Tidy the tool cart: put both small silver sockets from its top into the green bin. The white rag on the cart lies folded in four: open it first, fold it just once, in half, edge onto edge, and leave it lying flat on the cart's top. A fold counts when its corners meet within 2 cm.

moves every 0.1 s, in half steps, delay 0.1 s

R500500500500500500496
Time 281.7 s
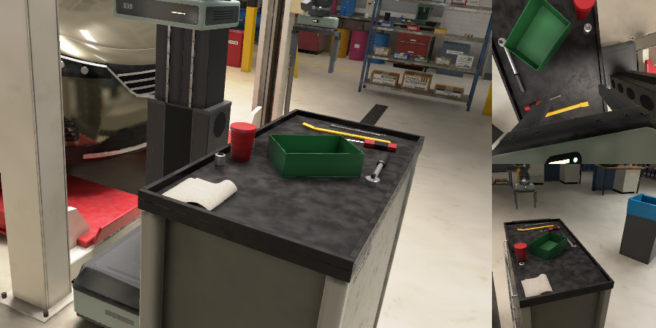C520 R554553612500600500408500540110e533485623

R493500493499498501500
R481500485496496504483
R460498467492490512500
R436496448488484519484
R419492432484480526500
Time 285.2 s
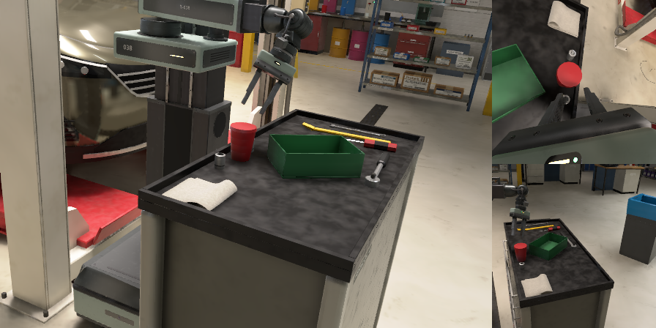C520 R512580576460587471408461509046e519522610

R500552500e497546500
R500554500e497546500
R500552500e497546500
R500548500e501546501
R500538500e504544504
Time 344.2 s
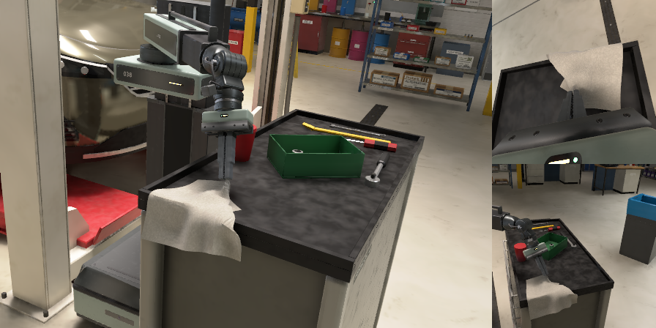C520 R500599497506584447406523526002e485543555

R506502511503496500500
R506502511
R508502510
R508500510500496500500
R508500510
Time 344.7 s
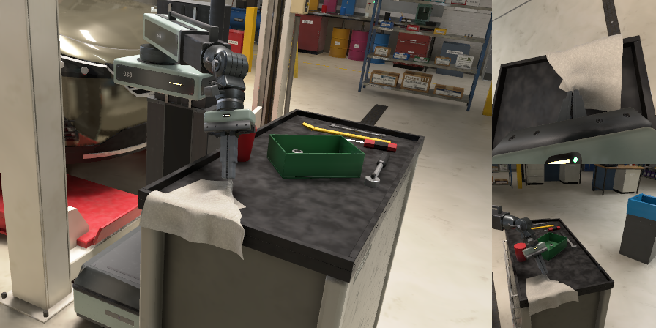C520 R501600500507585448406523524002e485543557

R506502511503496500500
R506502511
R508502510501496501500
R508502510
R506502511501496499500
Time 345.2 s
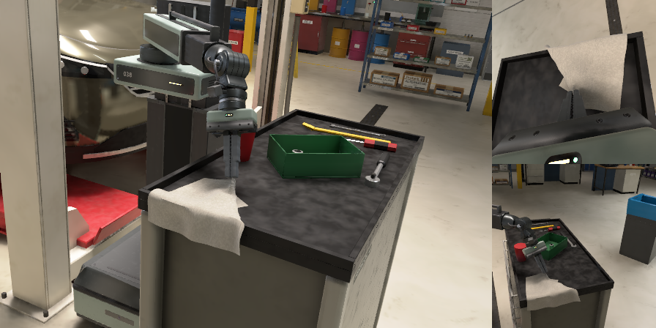C520 R503600502508586449405522521002e486543559

R506502511
R506502511501496499500
R508502510
R508502510501496501500
R506502511
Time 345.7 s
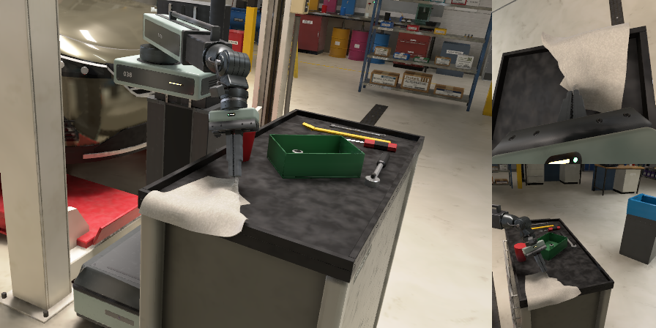C520 R505600505511586450404522519002e486543560

R506502511
R506502511501496499500
R508502510
R508502510503496500500
R508502510
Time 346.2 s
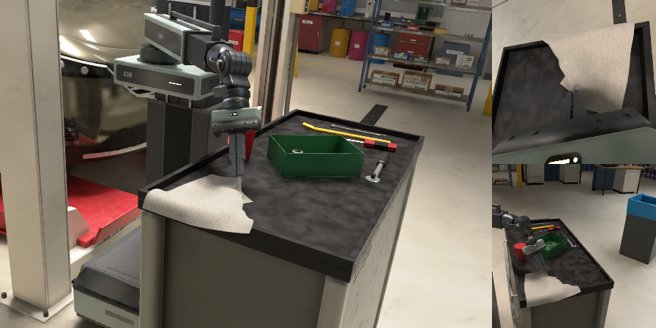C520 R507601508512587452404522516002e487543562

R506502511501496501500
R506502511
R506502511501496499500
R508502510501496499500
R508502510
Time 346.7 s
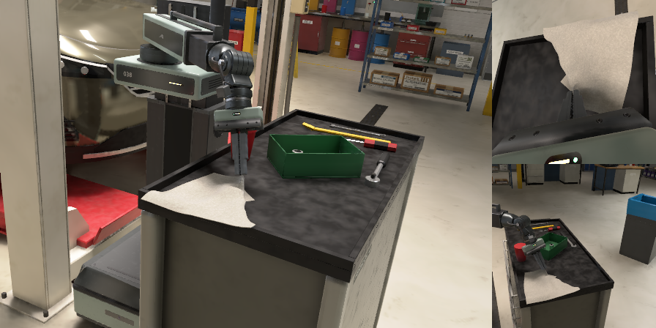C520 R508601510513587453403522514002e487543564

R509502511500498500500
R506500511501496501500
R505500510503496500500
R508502510501496499500
R508502510501496499500
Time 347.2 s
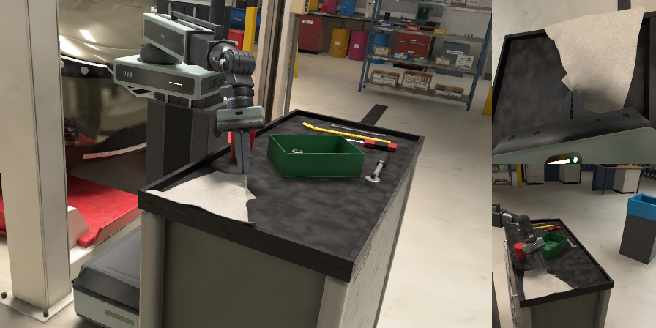C520 R510601513515588454403522511002e488543566

R508502510
R506500511501498501500
R506502511501496501500
R506502511
R508502510501496499500
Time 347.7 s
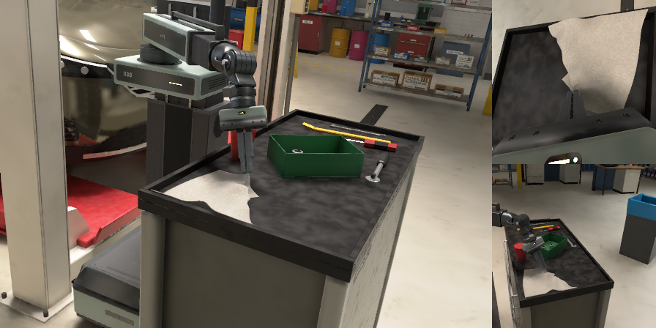C520 R512602516516588455403522509002e489543567

R508500510501496499500
R508500510
R506502511503496500500
R506502511
R508502510500496500500
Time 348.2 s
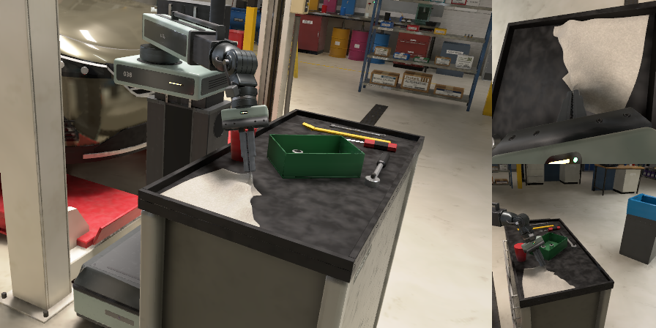C520 R514602519518589457403522506002e489543569

R509500511500496500500
R509500511
R506500511503498500500
R505502510503496500500
R505502510
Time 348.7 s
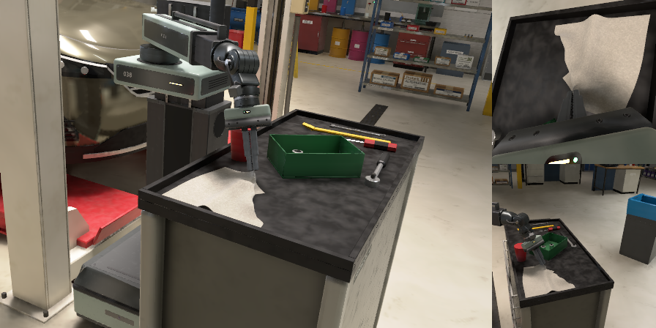C520 R516602521519589458403522504002e490543571

R508500510501496499500
R508500510501496499500
R508500510
R506502511501496501500
R506502511
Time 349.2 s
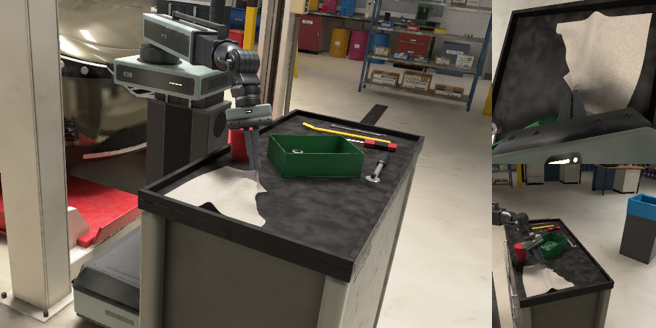C520 R517602524520589459403523501002e491543572

R508500510501496499500
R508500510501496499500
R505500507
hold
hold
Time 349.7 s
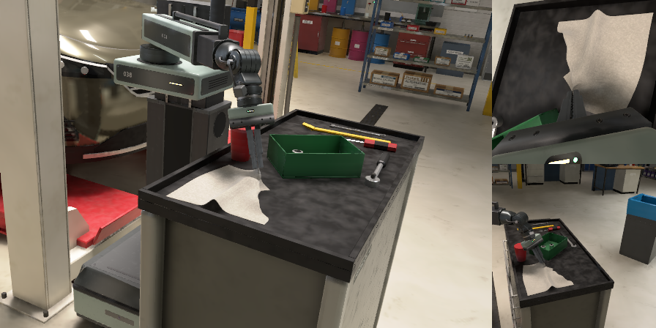C520 R519603526522589460403523499002e491543574

R500498500500500500530
R500496500497500500500
R501492499494500497500
R503490497491500495500
R503488494490500493500
R505486491490500493500
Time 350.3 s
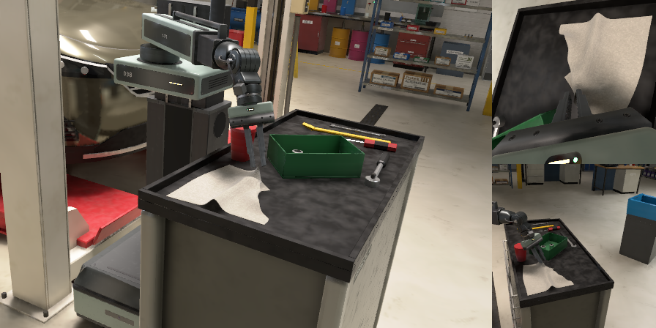C520 R519601526523587456403525498032e490543576

R506484487490500493500
R508484485490500493500
R506484484490500493500
R506484484491498495500
R505488488493498496500
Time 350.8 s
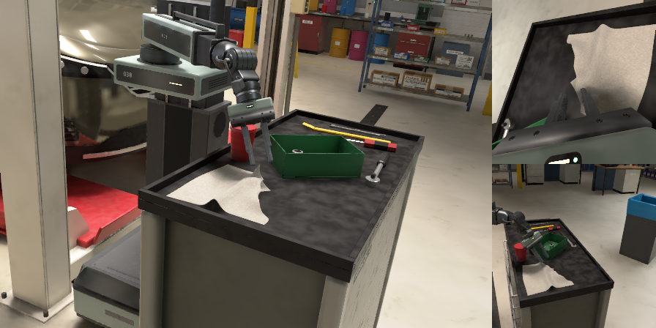C520 R521597522529581449405531495032e488543577

R504490493494500497500
hold
hold
hold
R505502491503504500468
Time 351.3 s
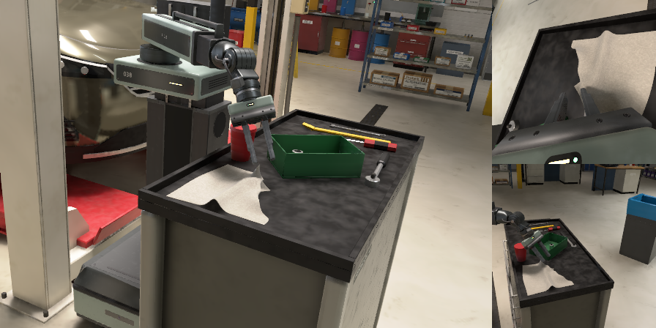C520 R521596521530579446405532494032e488543578

R512508481507508498500
R521518468515514498500
R526528459525518499500
R522534463531522501500
R511534475533522503500
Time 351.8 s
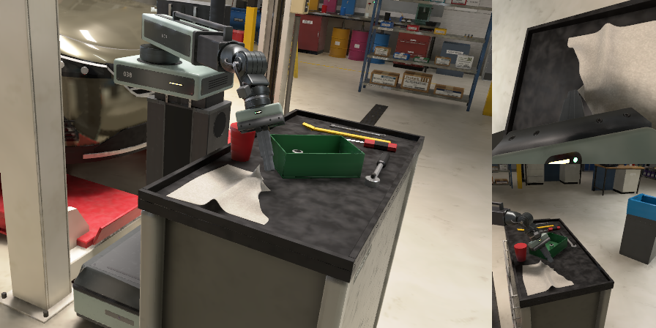C520 R526601513524587457406532512000e497543563

R505532486533520505500
R504530490534520510500
R503526494535518512500
R501520499535518512500
R499516499533516514500
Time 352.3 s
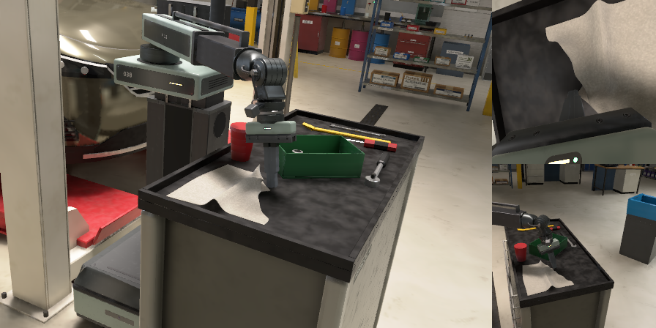C520 R527608511510598482408516536000e507543544

R499512499532514515500
R500506500525510511500
R499502501515506508500
R499500501507502504500
hold
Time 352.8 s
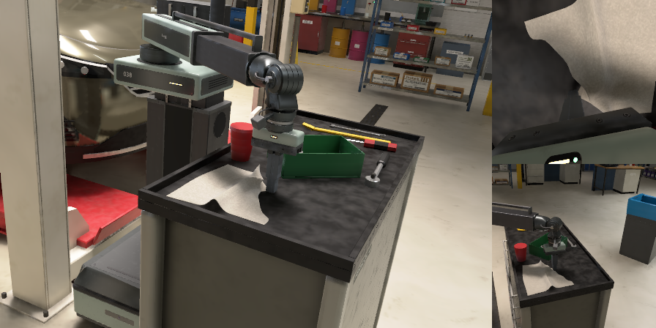C520 R527610511500600500411500545000e514543532

hold
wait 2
R500502500
R500506500
R500500500
hold
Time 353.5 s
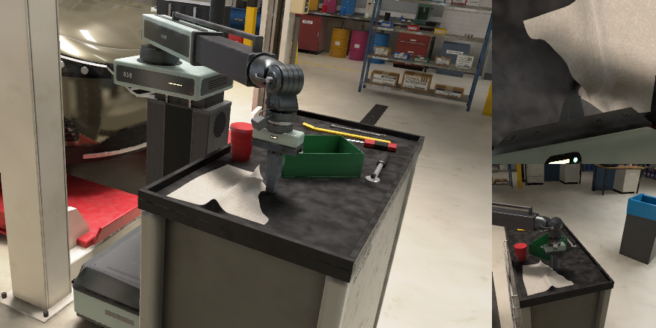C520 R527610511500600500411500545000e514543531

hold
hold
hold
R500500497
R500500492
R500500482
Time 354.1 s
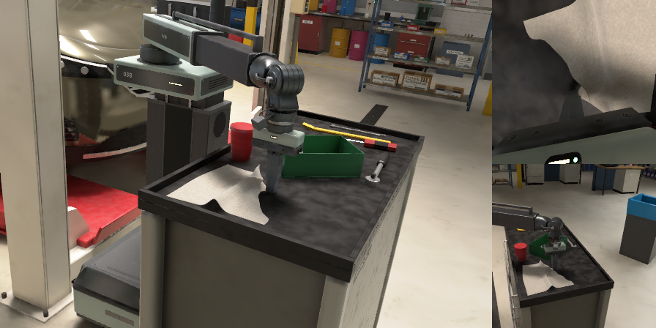C520 R527610510500600500411500545000e514543531

R508500464
R516500450
R531500450
R548500462
R562500488
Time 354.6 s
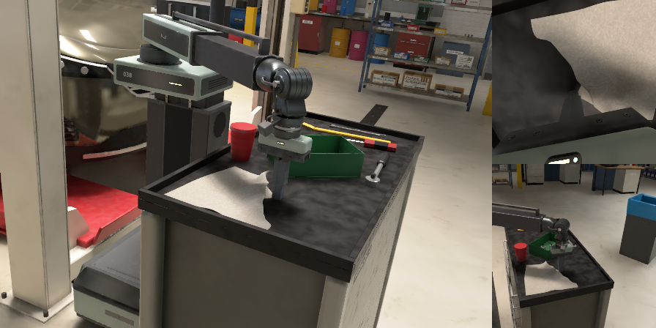C520 R533610500500600501411500545000e520543521

R564500512
R564500531
R561500537
R561500539
R559500539
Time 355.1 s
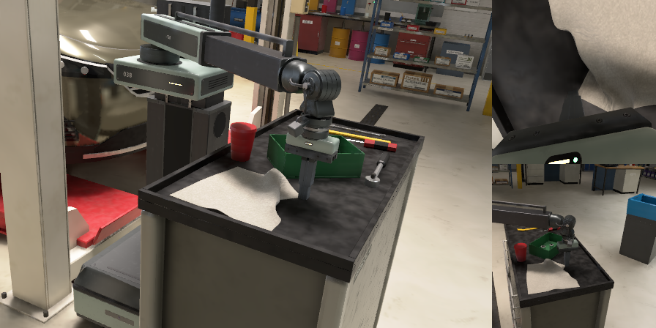C520 R549610507500600500411500545000e534543527

R557500538
R551500536
R538500526
R523500516
R512500508
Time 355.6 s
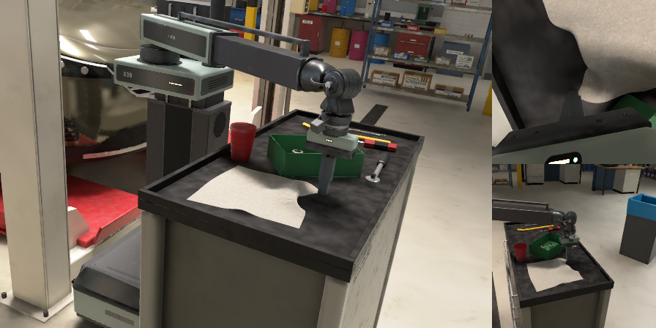C520 R559610515500600500411500545000e544543533

hold
hold
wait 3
R501500501496502496500
R501498501490502491500
R500494500478508483500
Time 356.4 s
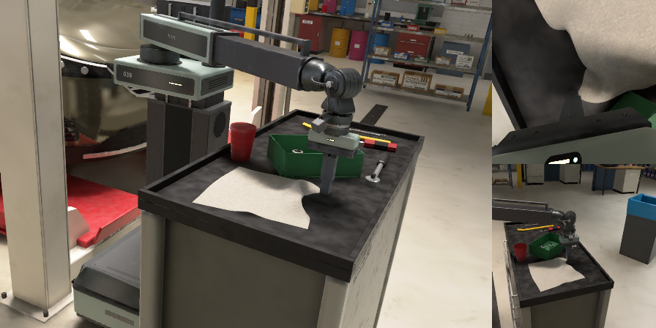C520 R560610515503600497411504546000e542543536

R496488499467514473500
R487478499463518469500
R476468497463520469500
R462460495467526468500
R446456494473530467500
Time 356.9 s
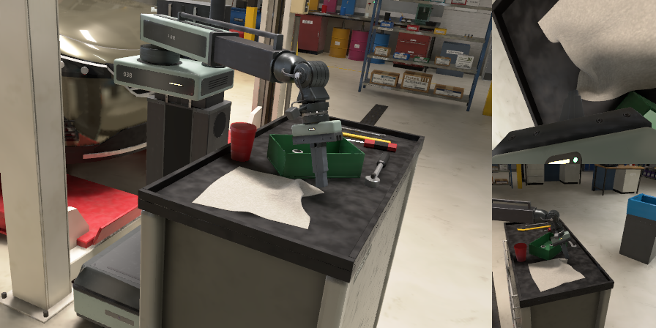C520 R555604514525591466426540554000e523543557

R424464491483536471500
R407478486493542475500
R394490483503544479500
R389498480509544481500
R384500479510542482500
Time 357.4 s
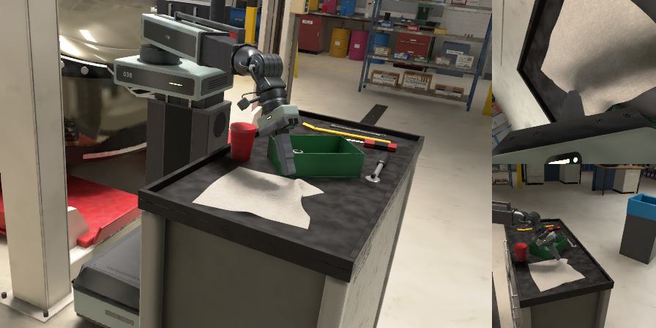C520 R531598511528583452460556573000e499543564

R384502479510542482500
R384506479513542485500
R387514476516540488500
R398528475527536497500
R414538476537530507500
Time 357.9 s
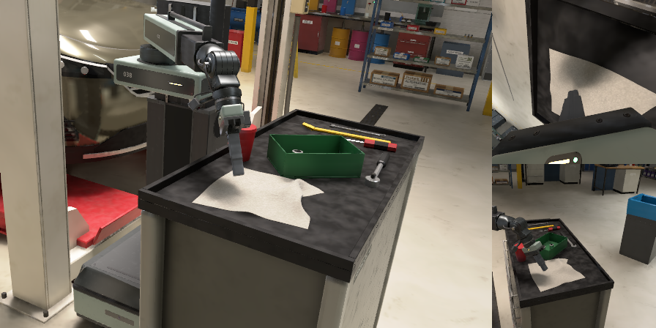C520 R502601504521587456496546589000e478543557

R435540479543524512500
R451536486546520515500
R470528492545518516500
R486520495542514516500
R496510499532508513500
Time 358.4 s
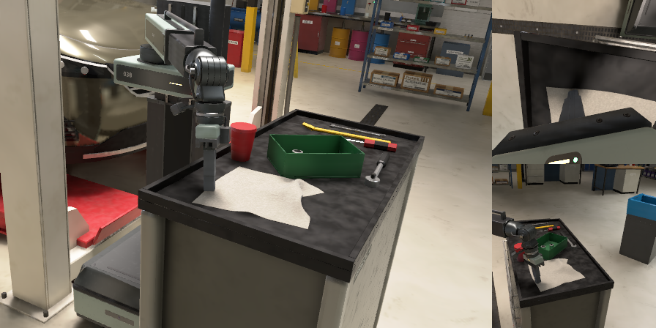C520 R490610501504599490510509599000e479543531

R499502499522504509500
hold
hold
R501500501500500500500
hold
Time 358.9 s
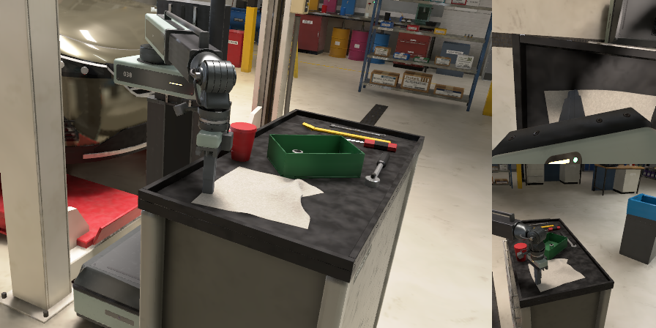C520 R490610501500600500512500599000e481543524

R500500500
R495500493
R486500485499502499500
R465500479499506499500
R445500483500512500500
R438500500500514500500
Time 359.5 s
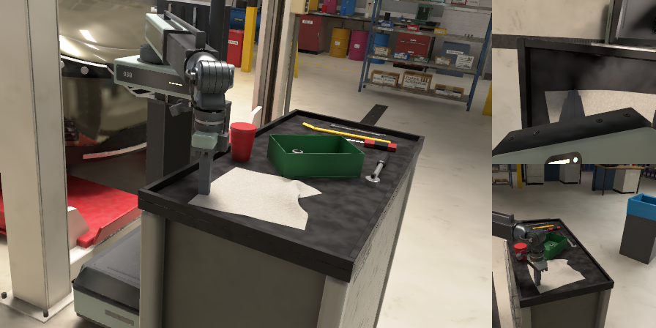C520 R485610498500600500516500599000e475543521

R436500517500514500500
R450500522499512501500
R468500514499508501500
R488500508
hold
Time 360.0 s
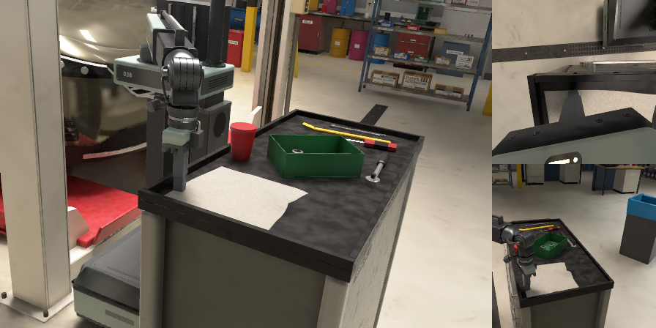C520 R473610501500600500526500597000e466543524

hold
hold
R500500500498500493500
R501500499496500486500
R501496499492500474500
R511490497488500462520
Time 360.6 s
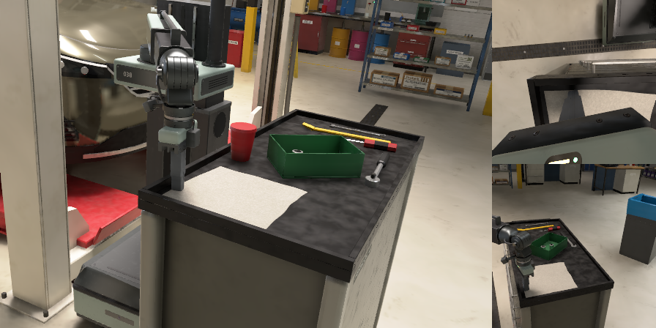C520 R473610501506600499526499597000e460543526

R548482489484504458500
R585476480484508464536
R611478476489512474500
R619484473493512483525
R619492473498512493500
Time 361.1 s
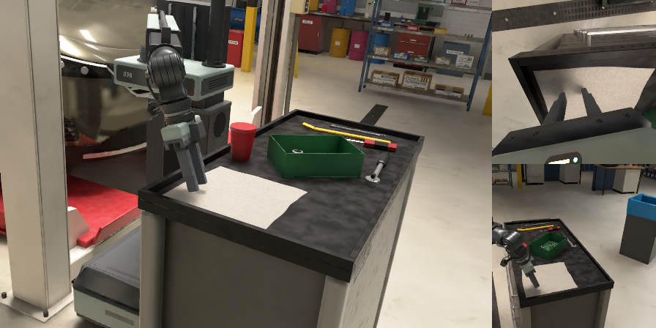C520 R490605497534593487533501595049e464543529

R618498474500512500512
R618502474500510503500
R615506474503510506506
R608512476506510511500
R594514480509510517500
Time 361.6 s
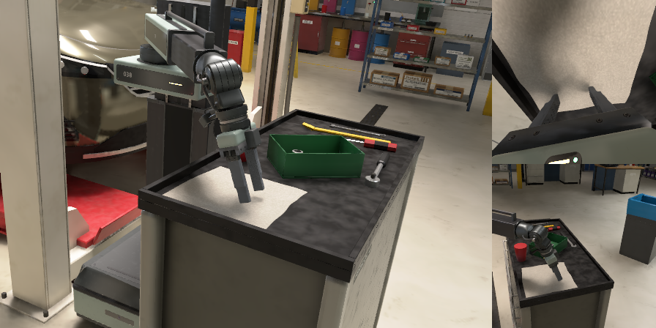C520 R521606490531594486542500591068e494543522

R560512487511506518500
R524508495508504515500
R504504498
R500500500500500503500
hold
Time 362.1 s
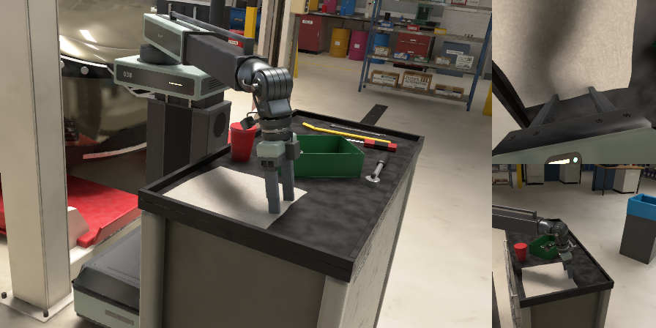C520 R532608488519598490546500589068e508543516

hold
R499502501503500506500
R499506501506500511500
R497508500509500517500
R496506502511500521500
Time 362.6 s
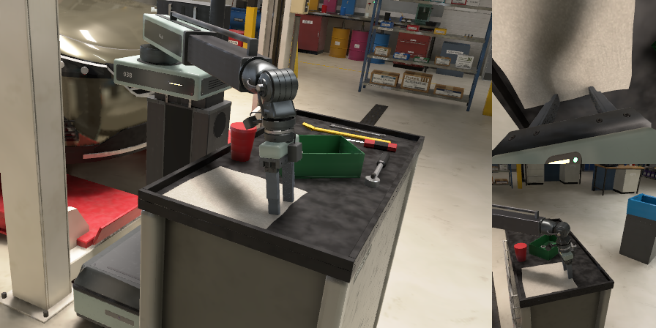C520 R532609488512599494545500589068e512543514

R497504503511500521500
R499502501509500517500
hold
hold
hold
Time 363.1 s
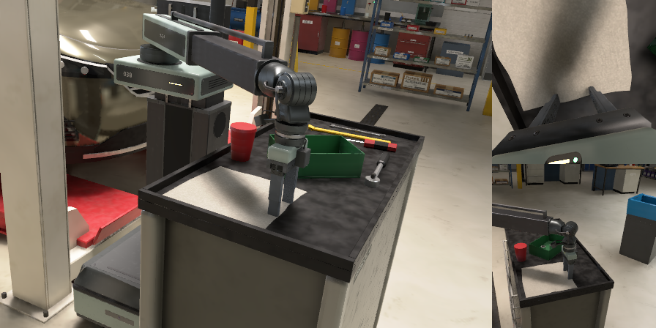C520 R531610489500600500545500589068e518543510

R499500499500500500490
hold
R497500497500500500490
hold
R498500496500500500490
R498500496500500500490
R498500496500500500490
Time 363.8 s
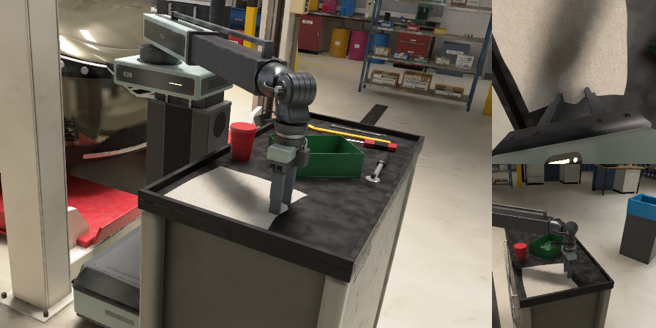C520 R531610488500600500545500589048e518543509

R498500496500500500490
R498502496500500500490
R498500496499500499490
R498500496499500499490
R498502496500500500490
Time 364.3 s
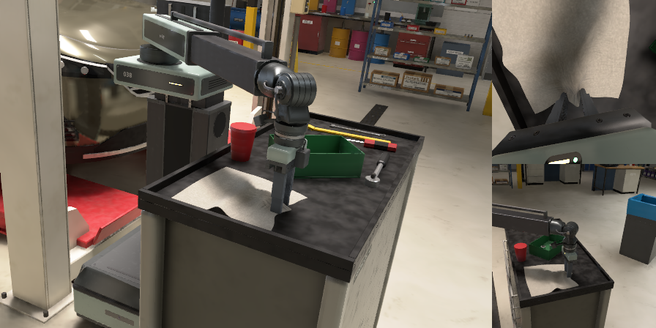C520 R531610488500600500546500589018e518543509

R499500499500500500491
R499500499500500500491
R499500499500500500495
hold
hold
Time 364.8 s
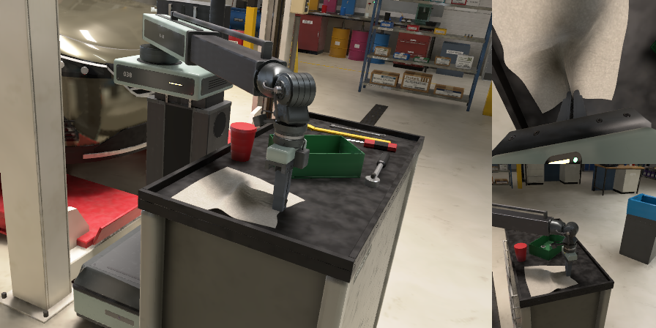C520 R530610487500600501546500589003e518543508

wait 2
R500492500e499492501
R500476500e499476501
R500458500e499462501
R500444500e499454501
R500438500e499454501
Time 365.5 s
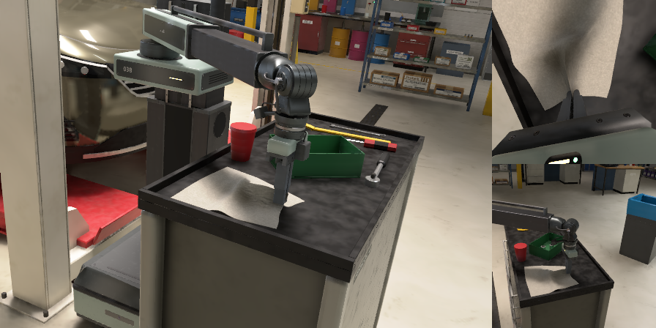C520 R530603487500600501546500589003e518536508

R500442500e499454501
R500442500e499454501
R500448500e499454501
R500462500e499462501
hold
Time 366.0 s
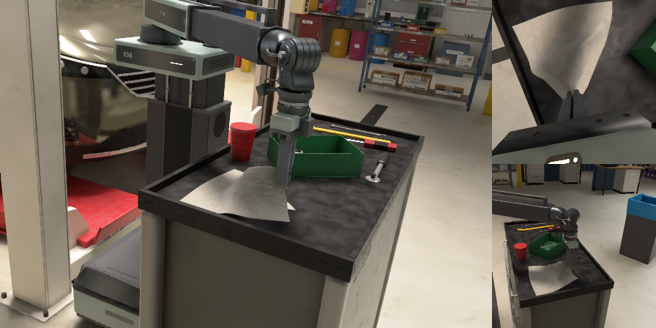C520 R530591487500600501546500589003e518524508

hold
hold
hold
hold
hold
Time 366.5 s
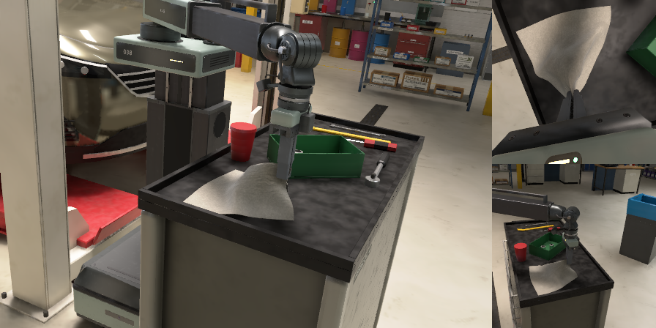C520 R530591487500600501546500589003e518524508

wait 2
R497500500498500496500
R496498502494500492500
R490496505491502483500
R486494506487504475500
R482488505483504468500
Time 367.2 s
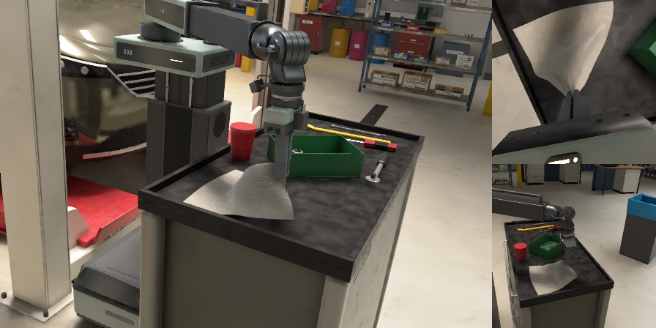C520 R529590488511599494547500588003e509523513

R479480505478504464500
R476470505478504461500
R475462504480504463500
R473456503478502464500
R472450501477502463500
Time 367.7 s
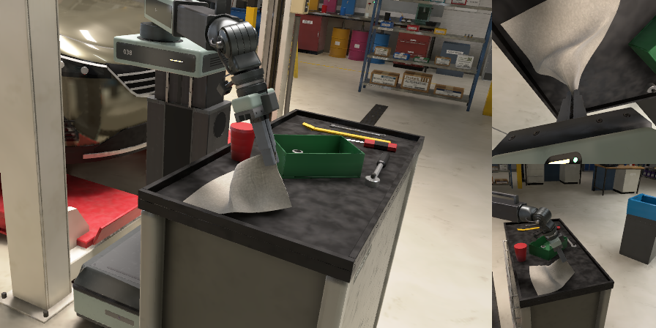C520 R522582489542588476549500587003e485523528

R470444500477502463500
R470436497476502464500
R467430492474500466500
R464424489474500466500
R461420484473500467500
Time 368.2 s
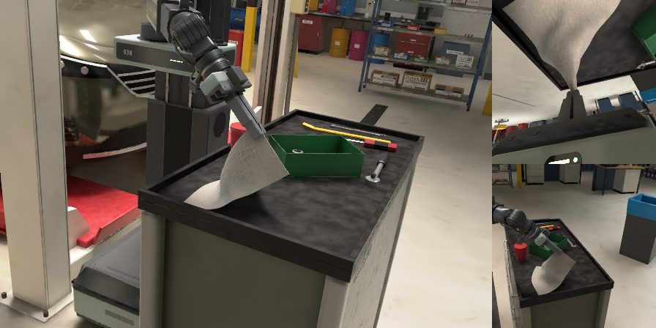C520 R514566488566563459551503586003e463524539

R458416478472500469500
R455414473470502470500
R453414468470502473500
R457422470473502476500
R463432472475502480500
